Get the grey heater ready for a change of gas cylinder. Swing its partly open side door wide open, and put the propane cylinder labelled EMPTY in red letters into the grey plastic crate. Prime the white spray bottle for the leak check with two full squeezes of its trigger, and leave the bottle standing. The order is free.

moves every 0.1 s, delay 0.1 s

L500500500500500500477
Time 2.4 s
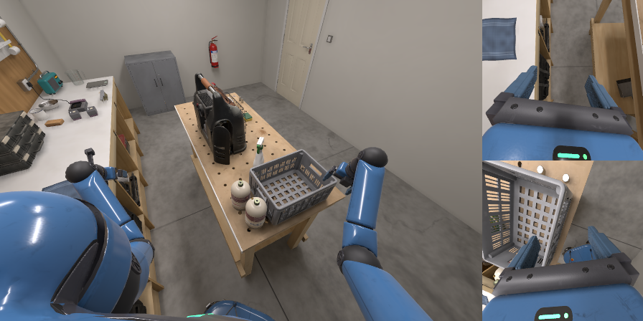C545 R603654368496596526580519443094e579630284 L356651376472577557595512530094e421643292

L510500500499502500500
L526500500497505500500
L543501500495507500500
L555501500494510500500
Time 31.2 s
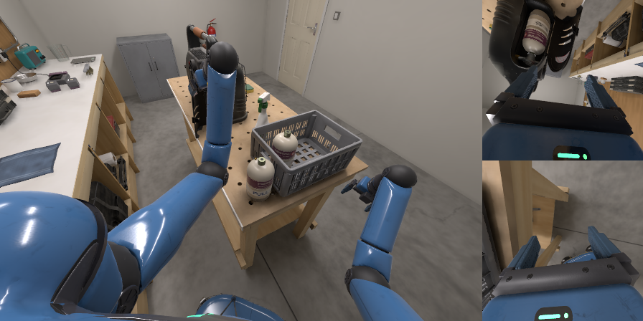C545 R617656351500596527571519432094e582637273 L465567414461560569415506447093e478603339

done
